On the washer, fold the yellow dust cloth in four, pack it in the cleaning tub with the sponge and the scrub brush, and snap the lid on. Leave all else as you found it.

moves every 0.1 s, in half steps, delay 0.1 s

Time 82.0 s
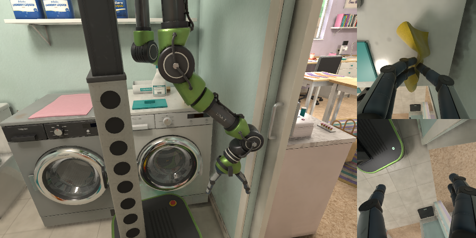C524 R546641390508600500600492498126t500425646i512574647m488574647e500523392 L517586570502600503600498505000t500507646i512493648m488494647e462523490

L508486501494500505500
L511480501492500507500
L514476501491500508500
L516476500489498509500
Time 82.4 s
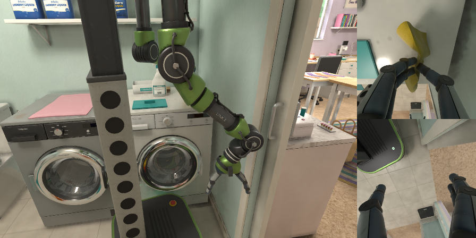C524 R546641390508600500600492498126t500425646i512574647m488574647e500523392 L519583570499600500600501505000t500507646i512493648m488494647e463523493

L517478501488498511500
L517482501488498513500
L517486501488500513500
L517492501488500513500
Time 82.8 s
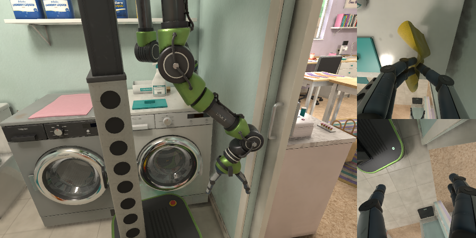C524 R546641390508600500600492498126t500425646i512574647m488574647e500523392 L521579570493600494600507505000t500507646i512493648m488494647e465523498

L517496501486500512500
L517498501488498511500
L516500500488498511500
L516502500489498512500
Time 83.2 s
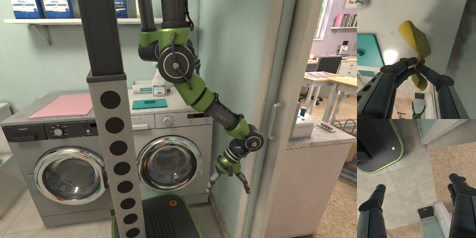C524 R546641390508600499600492498126t500425646i512574647m488574647e500523392 L524578570486598487599515505000t500507646i512493648m488494647e469523503

L514504501491498511500
L511504501494498508500
L507504499494500505500
L504502499497500503500
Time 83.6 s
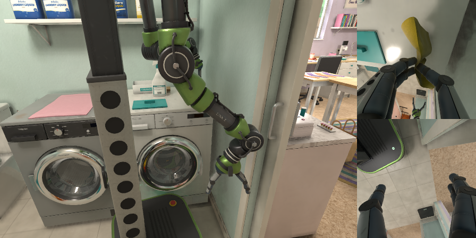C524 R546641390508600499600492498126t500425646i512574647m488574647e500523392 L526578570481597483598520505000t500507646i512493648m488494647e472522507

hold
hold
hold
hold
